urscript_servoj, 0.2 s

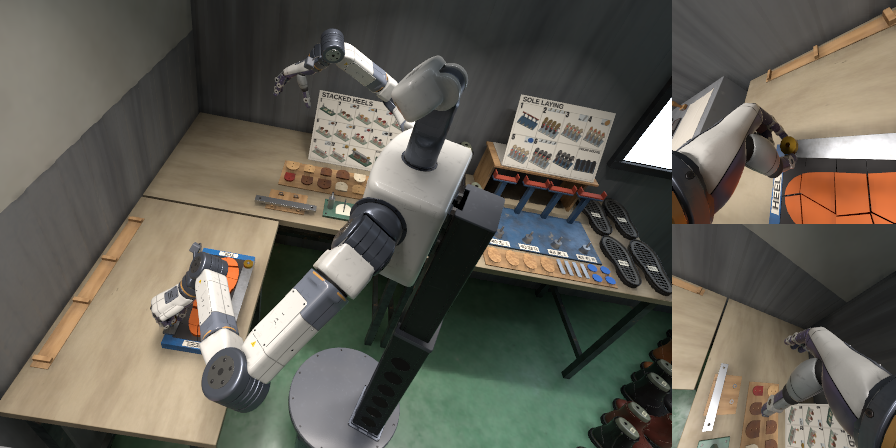R joints 72 62 -43 112 -112 94 -141, 538 -317 432, 0 0 -100, 100 0 0, 96, tips 15 -12 123, 21 106 124, 4 106 125, -13 107 122, -28 104 102. L joints 26 55 -52 110 16 -85 96, 487 348 67, 0 0 -100, -68 -73 0, 14, tips 15 -25 124, 15 -65 125, 7 -44 67, -10 -42 60, -21 -40 54. Torso joints 817. Camera -39 786 1066, 22 -70 -68, -89 -43 16
servoj([1.2576, 1.0897, -0.7550, 1.9620, -1.9617, 1.6420, -2.4566]) # right
rq_move(0) # right
set_thumb([0.015, -0.012, 0.123]) # right
set_index([0.021, 0.106, 0.124]) # right
set_middle([0.004, 0.106, 0.125]) # right
set_ring([-0.013, 0.107, 0.122]) # right
set_little([-0.028, 0.104, 0.102]) # right
servoj([0.4460, 0.9603, -0.9135, 1.9156, 0.2771, -1.4920, 1.6782]) # left
rq_move(217) # left
set_thumb([0.015, -0.025, 0.124]) # left
set_index([0.015, -0.065, 0.125]) # left
set_middle([0.007, -0.044, 0.067]) # left
set_ring([-0.010, -0.042, 0.060]) # left
set_little([-0.021, -0.040, 0.054]) # left
set_torso([0.817])

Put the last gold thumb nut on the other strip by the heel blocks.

servoj([0.4449, 0.9596, -0.9145, 1.9134, 0.2767, -1.4905, 1.6784]) # left
rq_move(254) # left
set_thumb([0.015, -0.033, 0.123]) # left
set_index([0.016, -0.059, 0.124]) # left
set_ring([-0.010, -0.042, 0.059]) # left
set_little([-0.021, -0.041, 0.054]) # left
